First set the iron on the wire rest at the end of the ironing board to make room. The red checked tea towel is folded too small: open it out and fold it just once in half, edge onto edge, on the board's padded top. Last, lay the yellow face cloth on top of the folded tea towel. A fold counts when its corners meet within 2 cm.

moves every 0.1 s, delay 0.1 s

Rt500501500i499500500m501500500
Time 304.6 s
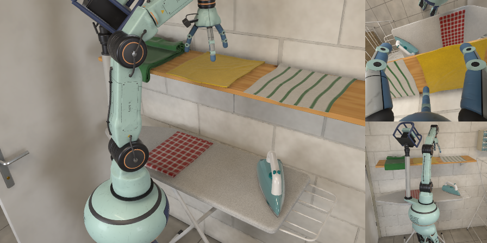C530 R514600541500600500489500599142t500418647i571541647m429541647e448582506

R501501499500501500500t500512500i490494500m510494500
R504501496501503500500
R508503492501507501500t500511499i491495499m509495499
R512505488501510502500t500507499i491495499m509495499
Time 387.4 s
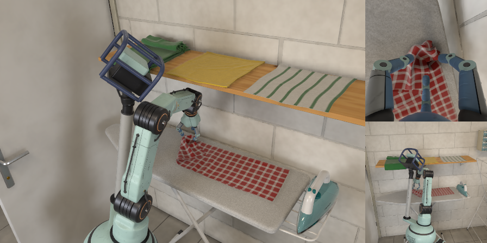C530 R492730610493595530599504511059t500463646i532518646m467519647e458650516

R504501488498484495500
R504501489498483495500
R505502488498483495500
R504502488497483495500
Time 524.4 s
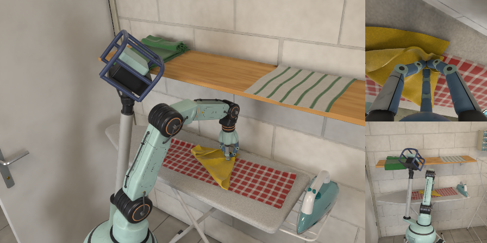C530 R535742573500600500569500428004t500491647i508505647m491506648e471656520

R498493499501500500500
R496490498502500499500
R494486497504500498500
R491484497507500497500
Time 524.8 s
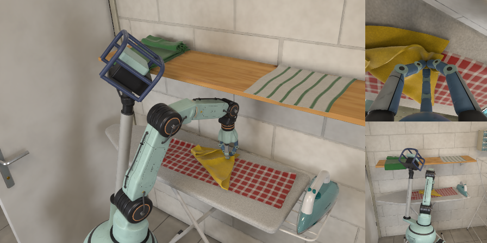C530 R535739572501600501569500428004t500491647i508505647m491506648e469655518

R490484496508500497500
R491487495508500497500
R494491496506500498500m539477460
R496494498504500499500
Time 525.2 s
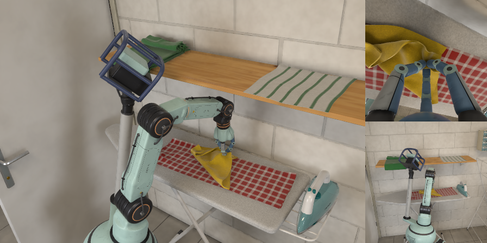C530 R531733571506599512569505428004t500491647i508505647m491506647e461650511

R498497499
R499499500501500500500
hold
hold
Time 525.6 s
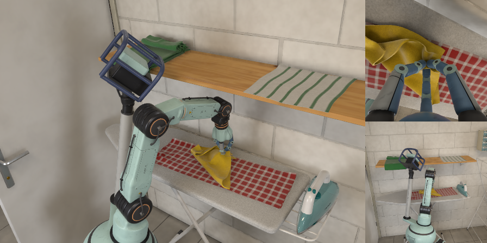C530 R530731571507598516569507428004t500491647i508505647m491506647e459649509

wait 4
R499498499501500499500
R496497498502500499500
R493495497504500499500
R491493496506500498500
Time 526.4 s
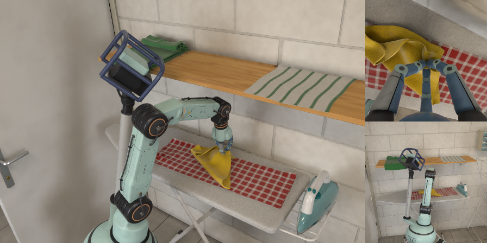C530 R529731570508598518569507428004t500491647i508505647m491506647e457649508

R488490495507500497500
R485489494508500497500
R486490494508500497500m539477461
R489492495506499497500
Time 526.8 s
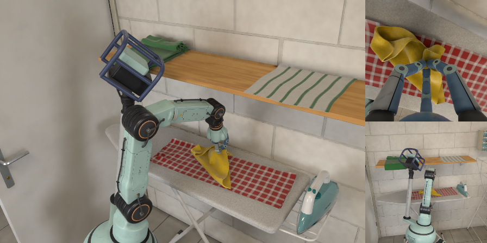C530 R524727569512595527569512429004t500491647i508505647m491506647e449646501

R493494497504500498500
R496496498503500499500
R498498499
hold
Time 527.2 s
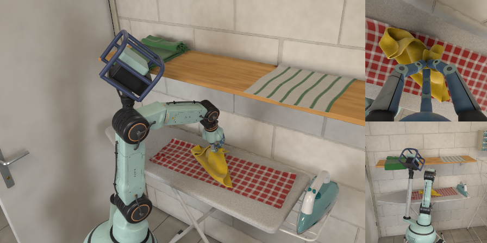C530 R520724567515593534570514430004t500491647i508505647m491506647e442645496

hold
hold
R502502501499500501500
R506503503498500501500
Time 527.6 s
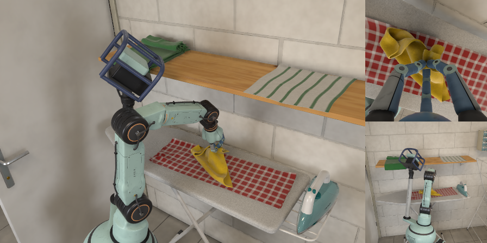C530 R520724567515593534570514430004t500491647i508505647m491506647e442645496

R511506505496500502500
R514508505493500503500
R518510507492500503500
R520512508491500503500
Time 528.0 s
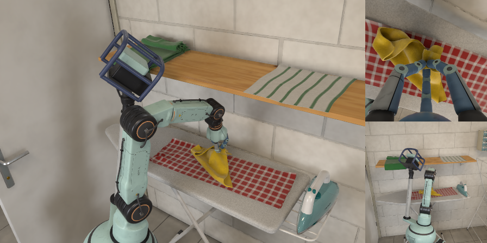C530 R525727569511596526570511429004t500491647i508505647m491506647e449646501

R520513508490500504500
R518513508489500504500
R516513507489500503500
R512514505490500503500
